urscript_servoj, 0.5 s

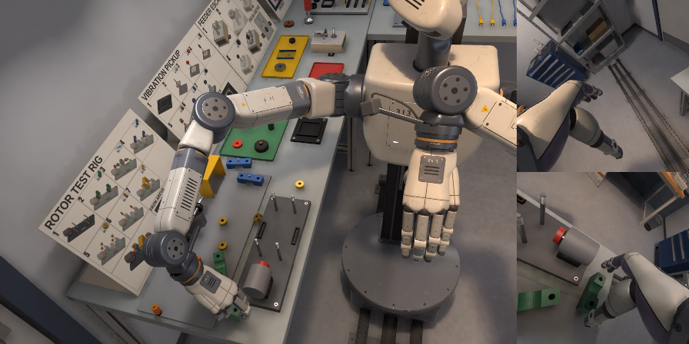R joints -65 133 44 62 149 -71 -89, 606 -380 62, 0 -14 -99, 11 98 -14, 94, tips 15 -8 124, 24 102 126, 6 102 126, -10 40 66, -21 39 60. L joints 107 12 -60 92 70 -115 70, 508 -7 345, 0 0 -100, -100 0 0, 96, tips 15 12 123, 21 -106 124, 4 -106 125, -13 -107 122, -28 -104 102. Torso joints 605. Base. Camera 948 -37 948, -61 -32 -73, -30 94 -16
servoj([-1.1415, 2.3247, 0.7647, 1.0774, 2.5958, -1.2406, -1.5469]) # right
rq_move(5) # right
set_thumb([0.015, -0.008, 0.124]) # right
set_index([0.024, 0.102, 0.126]) # right
set_middle([0.006, 0.102, 0.126]) # right
set_ring([-0.010, 0.040, 0.066]) # right
set_little([-0.021, 0.039, 0.060]) # right
servoj([1.8751, 0.2043, -1.0430, 1.6003, 1.2147, -2.0100, 1.2252]) # left
rq_move(0) # left
set_thumb([0.015, 0.012, 0.123]) # left
set_index([0.021, -0.106, 0.124]) # left
set_middle([0.004, -0.106, 0.125]) # left
set_ring([-0.013, -0.107, 0.122]) # left
set_little([-0.028, -0.104, 0.102]) # left
set_torso([0.605])
set_base([0.000, 0.000, 0.0000])

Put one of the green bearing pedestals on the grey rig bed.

servoj([-1.1650, 2.3419, 0.7068, 1.0654, 2.6516, -1.1973, -1.6000]) # right
set_thumb([0.015, -0.008, 0.125]) # right
set_middle([0.006, 0.102, 0.125]) # right
